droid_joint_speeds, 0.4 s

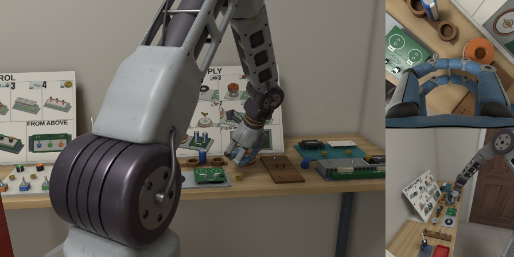R joints -1 42 103 46 30 -26, 908 102 36, 21 36 -91, 96 -24 13, 0, tips 19 -6 129, 18 4 129, -18 8 131, -18 -8 131. Torso joints 380. Base. Camera -15 -300 476, 81 49 -32, 51 -86 -2

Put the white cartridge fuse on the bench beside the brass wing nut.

[-0.01, -0.04, 0.16, 0.41, -0.36, 0.63, 1.00, 0.000, 0.000, 0.000, 0.000, 0.000, 0.000, 0.000, 0.000, 0.000, 0.000, 0.000, 0.000, 0.000, 0.000, 0.000, 0.000]
